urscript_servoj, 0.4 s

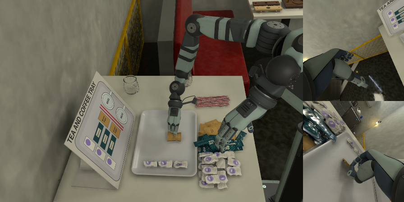R joints 96 56 8 92 -36 -14 -104, 425 -314 28, 17 15 -97, 56 80 22, 0, tips 14 33 91, 16 43 92, 6 37 54, -8 35 48. L joints 163 21 48 114 52 -20 -3, 471 115 457, 0 0 -100, -100 0 0, 81, tips 13 10 103, 18 -89 104, 3 -89 105, -11 -90 102. Torso joints 840. Base. Camera 842 529 1065, -27 -70 -66, -91 42 -7
servoj([1.6803, 0.9707, 0.1389, 1.6025, -0.6239, -0.2527, -1.8137]) # right
rq_move(255) # right
set_thumb([0.014, 0.033, 0.091]) # right
set_index([0.016, 0.043, 0.092]) # right
set_middle([0.006, 0.037, 0.054]) # right
set_ring([-0.008, 0.035, 0.048]) # right
servoj([2.8408, 0.3678, 0.8360, 1.9812, 0.9138, -0.3517, -0.0575]) # left
rq_move(0) # left
set_thumb([0.013, 0.010, 0.103]) # left
set_index([0.018, -0.089, 0.104]) # left
set_middle([0.003, -0.089, 0.105]) # left
set_ring([-0.011, -0.090, 0.102]) # left
set_torso([0.840])
set_base([0.000, 0.000, 0.0000])

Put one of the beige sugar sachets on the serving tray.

servoj([1.6463, 0.9355, 0.1369, 1.5699, -0.5932, -0.2283, -1.8012]) # right
set_thumb([0.015, 0.039, 0.089]) # right
set_index([0.017, 0.038, 0.089]) # right
set_ring([-0.008, 0.035, 0.049]) # right
